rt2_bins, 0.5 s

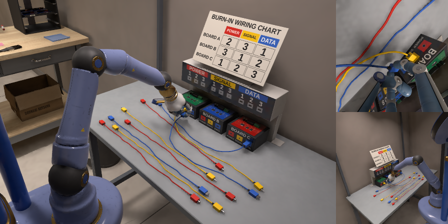R 639 95 904, 54 3 -84, 84 6 54, 23, tips 0 28 102, 14 4 144, -14 4 144. Base. Camera -133 -618 1569, 59 61 -53, 73 -68 3

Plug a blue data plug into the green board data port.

0 133 128 124 129 127 119 241 128 128 128 128 128 128 128 128 128 128 128 128
